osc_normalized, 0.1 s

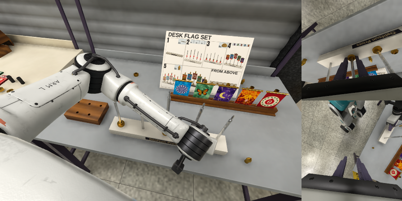R 300 -361 338, 0 1 -100, 87 50 0, 38. L 459 4 53, 58 0 -82, 2 100 1, 31. Base. Head 25 48. Camera 142 33 561, 61 28 -74, 42 -91 0

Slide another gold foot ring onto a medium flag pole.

[0.000, 0.000, 0.000, 0.000, 0.000, 0.000, 0.40, 0.000, 0.000, 0.000, 0.000, 0.000, 0.000, 0.20, 0.000, 0.000, 0.000, 0.000, 0.000]
